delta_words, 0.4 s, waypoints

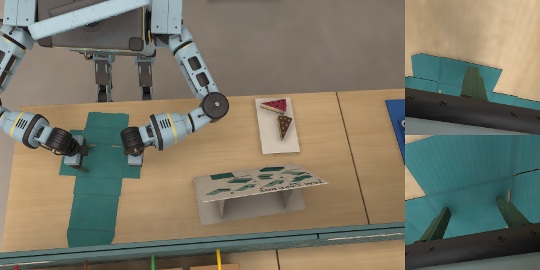R -397 1334 424, 21 98 -1, 3 0 100, 85. L -184 1303 418, 0 100 0, -3 0 -100, 0. Base. Camera 2090, 5 93 37, 100 -5 0

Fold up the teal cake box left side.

R down 9 tipaway 0 close 1 L left 4 up 5 near 1 tipaway 0 B500500500
